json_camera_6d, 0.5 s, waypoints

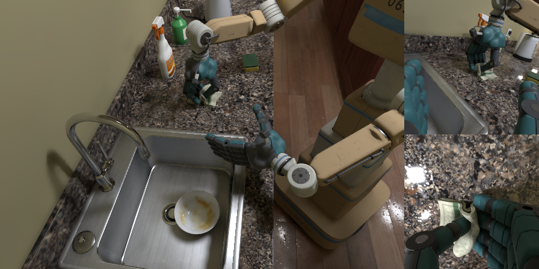R 2 -171 1101, 4 63 78, -98 -14 17, 3, tips 0 -15 177, 43 14 182, 14 14 182, -14 14 182, -43 14 182. L 114 -19 865, -56 -53 64, 76 -63 15, 156, tips 0 97 180, 43 -93 183, 14 -93 183, -14 -93 183, -43 -93 183. Camera 1650, -8 -64 -77
{"right": {"position": [0.002, -0.171, 1.101], "rotation": [-0.212, 0.765, -0.608, -0.976, -0.139, 0.166], "gripper": 0.003, "thumb": [0.000, -0.015, 0.177], "index": [0.043, 0.014, 0.182], "middle": [0.014, 0.014, 0.182], "ring": [-0.014, 0.014, 0.182], "little": [-0.043, 0.014, 0.182]}, "left": {"position": [0.114, -0.019, 0.865], "rotation": [-0.323, -0.569, -0.756, 0.763, -0.630, 0.148], "gripper": 0.156, "thumb": [0.000, 0.097, 0.180], "index": [0.043, -0.093, 0.183], "middle": [0.014, -0.093, 0.183], "ring": [-0.014, -0.093, 0.183], "little": [-0.043, -0.093, 0.183]}}

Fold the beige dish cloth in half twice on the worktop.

{"right": {"position": [-0.007, -0.190, 1.073], "rotation": [-0.224, 0.762, -0.608, -0.974, -0.191, 0.120], "gripper": 0.000, "thumb": [0.000, -0.001, 0.171], "index": [0.043, 0.008, 0.180], "middle": [0.014, 0.008, 0.180], "ring": [-0.014, 0.008, 0.180], "little": [-0.043, 0.008, 0.180]}, "left": {"position": [0.114, -0.019, 0.865], "rotation": [-0.323, -0.569, -0.756, 0.762, -0.630, 0.149], "gripper": 0.156, "thumb": [0.000, 0.097, 0.180], "index": [0.043, -0.093, 0.183], "middle": [0.014, -0.093, 0.183], "ring": [-0.014, -0.093, 0.183], "little": [-0.043, -0.093, 0.183]}}
